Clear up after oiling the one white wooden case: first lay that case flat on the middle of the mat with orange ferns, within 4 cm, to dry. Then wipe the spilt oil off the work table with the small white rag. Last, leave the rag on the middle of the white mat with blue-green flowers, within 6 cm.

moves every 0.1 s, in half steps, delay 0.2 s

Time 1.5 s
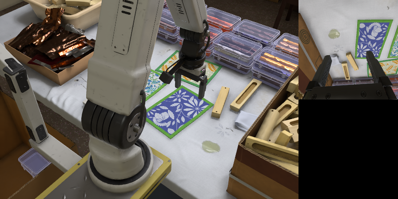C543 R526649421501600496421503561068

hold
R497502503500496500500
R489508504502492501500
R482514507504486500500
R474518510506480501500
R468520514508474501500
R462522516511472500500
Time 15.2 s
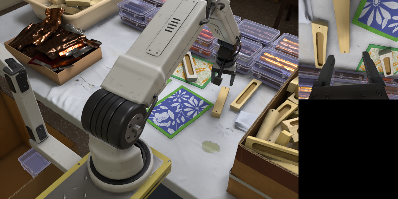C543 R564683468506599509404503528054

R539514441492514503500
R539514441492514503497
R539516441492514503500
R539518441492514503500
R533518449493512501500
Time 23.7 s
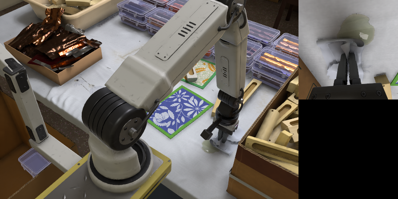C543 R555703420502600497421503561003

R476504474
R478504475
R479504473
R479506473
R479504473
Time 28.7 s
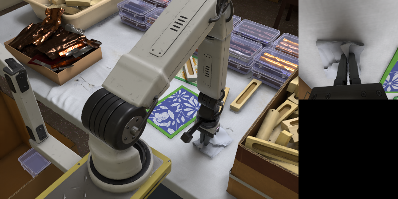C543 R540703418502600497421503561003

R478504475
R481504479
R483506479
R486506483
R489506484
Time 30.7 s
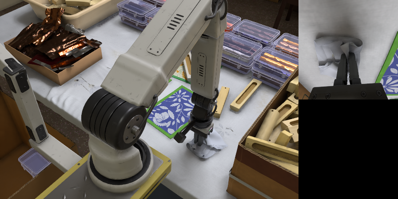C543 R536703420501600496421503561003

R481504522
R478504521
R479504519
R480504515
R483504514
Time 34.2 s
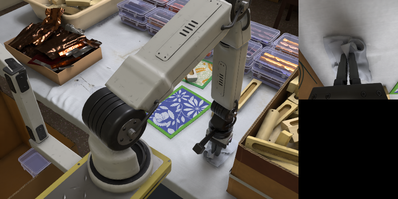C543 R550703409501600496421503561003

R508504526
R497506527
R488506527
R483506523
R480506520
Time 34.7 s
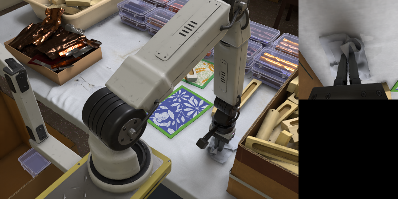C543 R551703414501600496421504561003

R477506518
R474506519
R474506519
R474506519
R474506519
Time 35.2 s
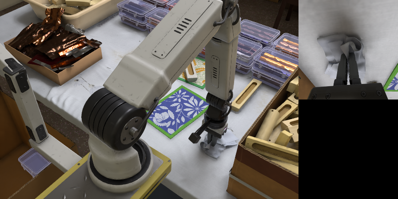C543 R546703419502600496421504561003

R475506517
R474506515
R474506515
R471506516
R472506514
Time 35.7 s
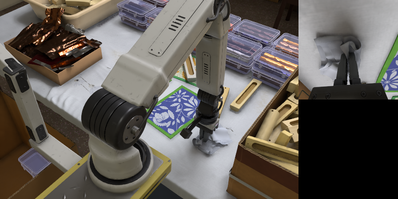C543 R540703423502600496421504561003

R473504512
R473504512
R473504512
R473504512
R475504511
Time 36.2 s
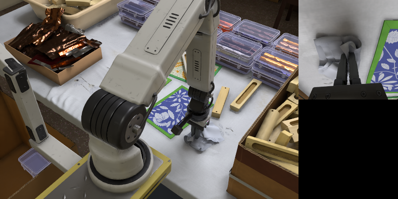C543 R533703426501600496421503561003

R479504508
R482504505
R488502503
hold
hold
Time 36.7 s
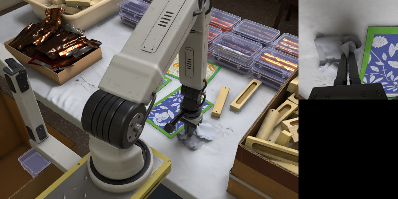C543 R529703428501600496421503561003

hold
hold
hold
hold
hold
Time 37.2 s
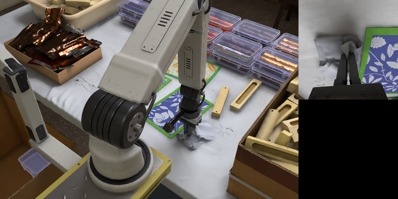C543 R529703429501600496421503561003

hold
hold
hold
hold
hold
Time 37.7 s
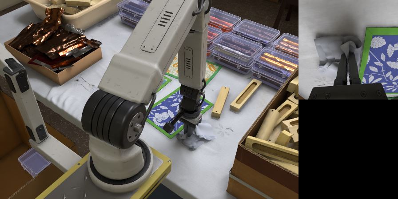C543 R529703429501600496421503561003

hold
hold
hold
hold
hold
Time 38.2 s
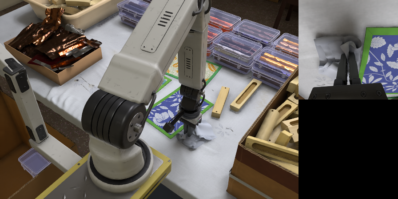C543 R529703429501600496421503561003

hold
hold
hold
hold
hold
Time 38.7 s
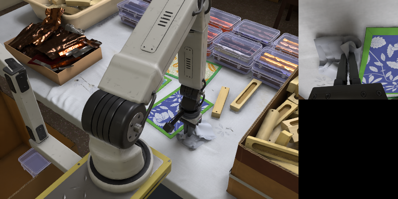C543 R529703429501600496421503561003

hold
hold
hold
hold
hold
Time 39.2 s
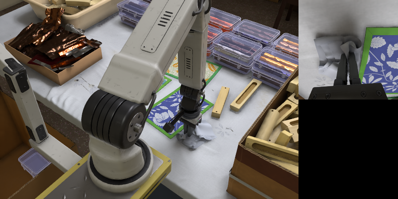C543 R529703429501600496421503561003

hold
hold
hold
hold
hold
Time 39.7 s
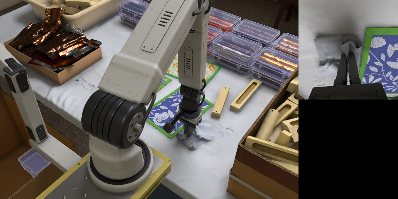C543 R529703429501600496421503561003

hold
hold
hold
hold
hold
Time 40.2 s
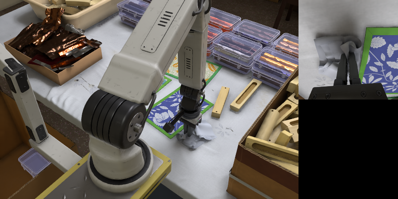C543 R529703429501600496421503561003

hold
hold
hold
hold
hold
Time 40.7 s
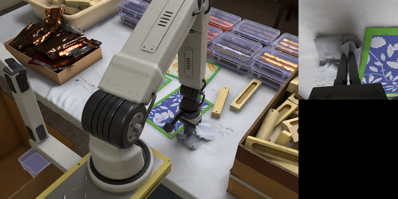C543 R529703429501600496421503561003

hold
R498492499
R500480500
R502468501
R505458504
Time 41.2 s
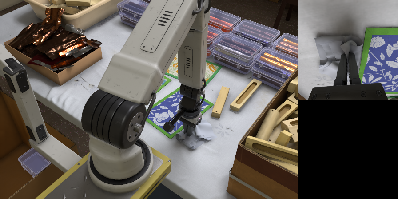C543 R528701428501600496421503561003

R505450504
R505444504
R505440504
R503440508
R500442511
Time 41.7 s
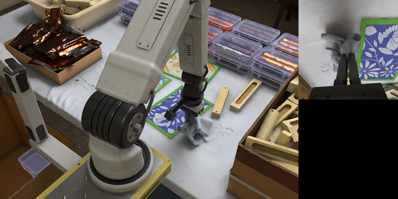C543 R530689429501600496421503561003

R496444514
R493446516
R489448519
R487456519
R487464519
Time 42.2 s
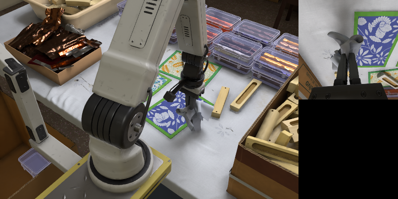C543 R528672433501600496421503561003

R491474516
R494482513
R497492507
hold
hold
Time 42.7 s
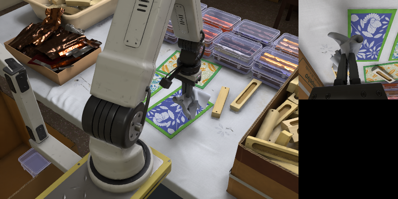C543 R526666437501600496421503561003

hold
hold
hold
R492500508
R486500518
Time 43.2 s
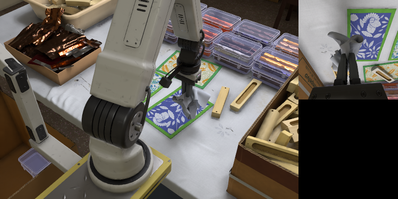C543 R526666437501600496421503561003

R480500526
R474500534
R471500542
R466500546
R466500546
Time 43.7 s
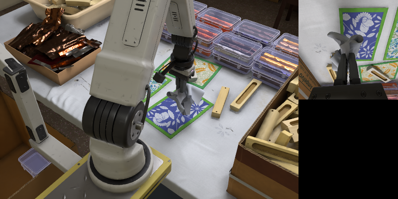C543 R520666445501600496421503561003

R468500547
R468500547
R467502549
R469502550
R470504548
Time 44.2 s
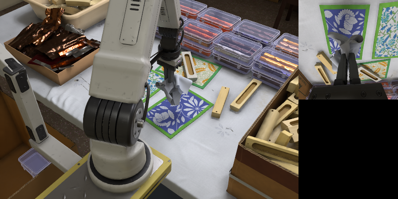C543 R512666456501600496421503561003

R468504547
R469502545
R468502547
R468506547
R468508547
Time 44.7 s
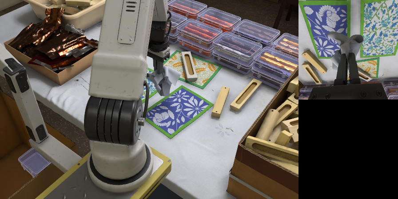C543 R503667470501600496421503561003

R470508548
R472510549
R472514549
R472518549
R472520549
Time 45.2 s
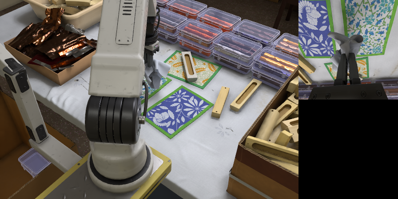C543 R495669483501600496421503561003

R474522545
R473524541
R473530536
R475536533
R478546521
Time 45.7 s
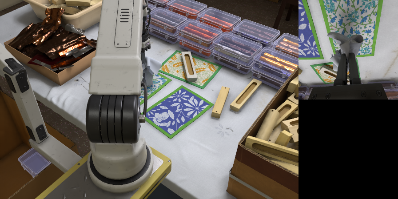C543 R488676494501600496421503561003

R480552506
R482556496
R484556493
R481554487
R480550485
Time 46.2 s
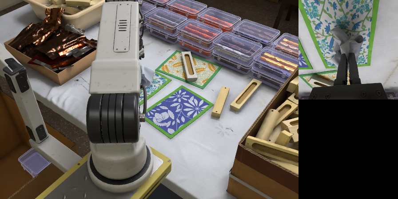C543 R482690496501600496421503561003

R480542480
R482532481
R486522483
R490514487
R494506493
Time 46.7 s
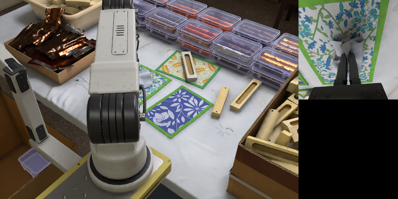C543 R477700492501600496421503561003

hold
hold
hold
hold
R500500500500500500540
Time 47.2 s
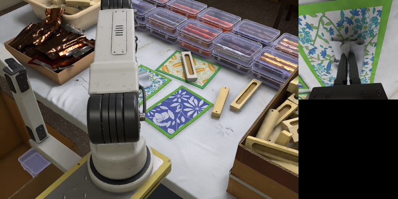C543 R477700491501600496421503561003

hold
hold
hold
hold
hold
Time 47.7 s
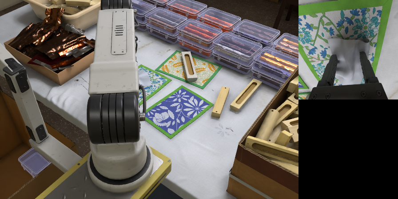C543 R477700491501600496421503561043

R500496500
R500488500
R500474500
R500462500
R498454499500500500503
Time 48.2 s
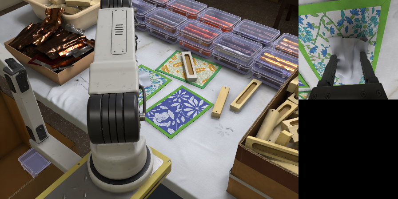C543 R477698491501600496421503561043

R497448497
R497444492500500500504
R499444488
R500448485500500500505
R503450477
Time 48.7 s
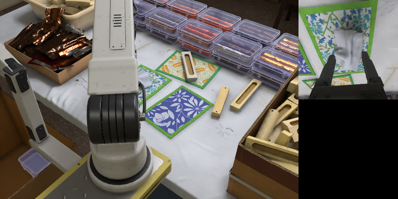C543 R476684489501600497421503561050

R506454472498500499504
R507456468
R507458464500500500505
R506460461
R504466460
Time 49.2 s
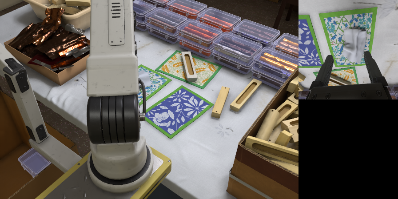C543 R477672483501600496421503561064

R505474465
R504480471500500500503
R503486479
R501492487
hold
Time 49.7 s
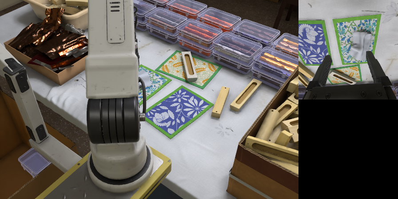C543 R479665473501600497421503561067

hold
hold
hold
hold
hold
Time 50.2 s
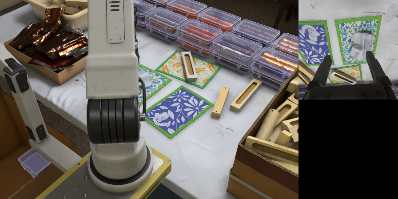C543 R479664472501600497421503561067

hold
hold
hold
hold
hold
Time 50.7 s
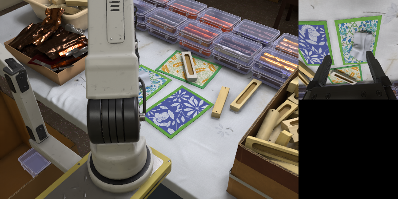C543 R479664472501600497421503561067

hold
hold
hold
hold
hold
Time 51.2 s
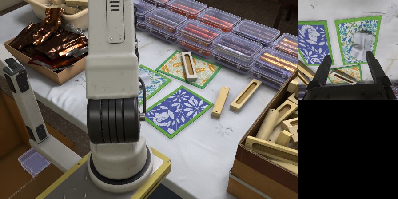C543 R479664472501600497421503561067

done
